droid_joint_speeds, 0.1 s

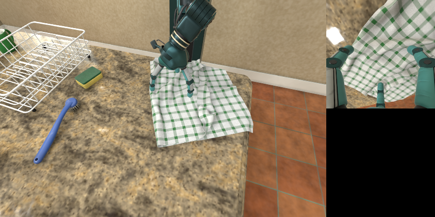R joints -22 38 93 -43 -112 -128, 550 110 60, 1 -1 -100, -59 81 -1, 139, tips 0 -78 153, 67 39 153, -67 39 152. Torso joints 675. Camera 988 247 498, -57 -24 -79, -34 94 -4

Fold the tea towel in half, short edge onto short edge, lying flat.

[-0.11, 0.00, 0.07, 0.02, -0.12, -0.06, 0.12, 0.000, 0.032, 0.016, -0.033, -0.028, 0.024, 0.049, -0.025, 0.023, 0.000]
